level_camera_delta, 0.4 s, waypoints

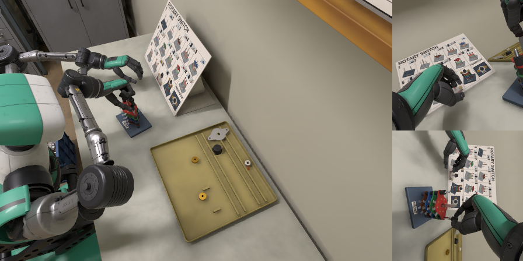R -216 666 573, 54 82 -18, 32 0 95, 2, tips 16 35 124, 16 59 125, 7 44 66, -10 42 59, -22 41 53. L -235 728 778, 64 75 -16, -77 63 -14, 20, tips 15 -30 124, 21 -64 125, 4 -65 125, -12 -65 122, -27 -67 109. Base. Camera 806, 2 82 58, 100 -2 0

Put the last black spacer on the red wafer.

R500507500500500500499t501506498i501495498r500500500l500501500 L500500500500500500501t500500500i500500500m500500500r500500500 B500500500
